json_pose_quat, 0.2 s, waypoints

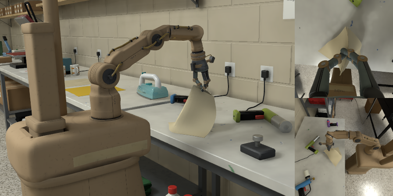R 515 19 172, 17 3 -98, 15 -99 0, 0, tips 0 -2 119, 10 -1 121, -10 10 123. Camera -465 -1129 445, 51 83 -20, 85 -53 -4
{"arm": {"position": [0.515, 0.019, 0.172], "rotation": [0.007, -0.994, -0.072, -0.087], "gripper": 0.000, "thumb": [0.000, -0.002, 0.119], "index": [0.010, -0.001, 0.121], "middle": [-0.010, 0.010, 0.123]}}

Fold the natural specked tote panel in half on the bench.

{"arm": {"position": [0.508, 0.017, 0.197], "rotation": [0.005, -0.994, -0.072, -0.086], "thumb": [0.000, 0.006, 0.115], "index": [0.010, -0.006, 0.119], "middle": [-0.010, -0.003, 0.118]}}
